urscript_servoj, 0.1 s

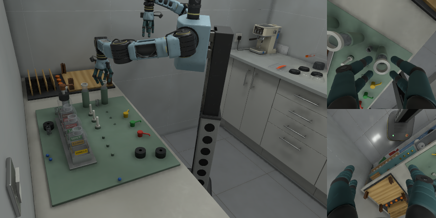R joints 155 85 -130 127 -71 107 133, 339 -333 379, 0 0 -100, 0 100 0, 112, tips 19 -66 131, 19 66 131, -19 66 131, -19 -66 131. L joints 79 10 -89 67 -100 84 -56, 529 15 158, 0 0 -100, -40 -92 0, 38, tips 19 27 131, 19 -27 131, -19 -27 131, -19 27 131. Torso joints 831. Base. Camera 28 1307 736, 9 -87 -48, -99 -14 6
servoj([2.7081, 1.4805, -2.2675, 2.2091, -1.2320, 1.8657, 2.3162]) # right
rq_move(0) # right
set_thumb([0.019, -0.066, 0.131]) # right
set_index([0.019, 0.066, 0.131]) # right
set_middle([-0.019, 0.066, 0.131]) # right
set_ring([-0.019, -0.066, 0.131]) # right
servoj([1.3709, 0.1730, -1.5600, 1.1681, -1.7483, 1.4716, -0.9824]) # left
rq_move(169) # left
set_thumb([0.019, 0.027, 0.131]) # left
set_index([0.019, -0.027, 0.131]) # left
set_middle([-0.019, -0.027, 0.131]) # left
set_ring([-0.019, 0.027, 0.131]) # left
set_torso([0.831])
set_base([0.000, 0.000, 0.0000])

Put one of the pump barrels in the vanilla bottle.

servoj([1.3707, 0.1741, -1.5601, 1.1698, -1.7488, 1.4707, -0.9814]) # left
rq_move(179) # left
set_thumb([0.019, 0.021, 0.131]) # left
set_index([0.019, -0.021, 0.131]) # left
set_middle([-0.019, -0.021, 0.131]) # left
set_ring([-0.019, 0.021, 0.131]) # left
set_base([0.000, 0.000, 0.0002])
